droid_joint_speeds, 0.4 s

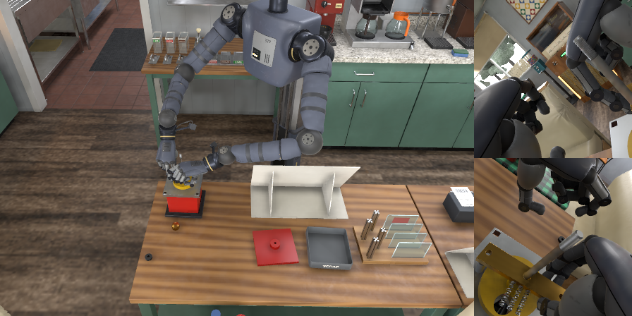R joints 44 19 -61 73 51 -47 -2, 584 -18 976, -2 5 -100, 70 72 2, 17, tips 16 30 124, 24 62 125, 6 62 125, -10 43 56, -22 42 51. L joints 40 33 -73 85 -25 -26 76, 625 77 1005, 51 -17 -84, -73 43 -53, 27, tips 16 -18 106, 16 -76 107, 6 -44 74, -10 -40 66, -21 -39 60. Torso joints 928. Base. Camera 1126 972 2000, -51 -56 -65, -75 66 1

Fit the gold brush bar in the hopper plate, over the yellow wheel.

[-0.02, -0.02, -0.01, -0.05, 0.01, 0.04, -0.05, 0.97, 0.000, 0.000, 0.000, 0.000, 0.000, 0.000, 0.000, 0.000, 0.000, 0.000, 0.000, 0.000, 0.000, 0.000, 0.000, 0.00, 0.00, 0.00, 0.00, 0.00, 0.00, 0.00, 0.72, 0.000, 0.000, 0.000, 0.000, 0.000, 0.000, 0.000, 0.000, 0.000, 0.000, 0.000, 0.000, 0.000, 0.000, 0.000, 0.000, 0.000, 0.000, 0.000]
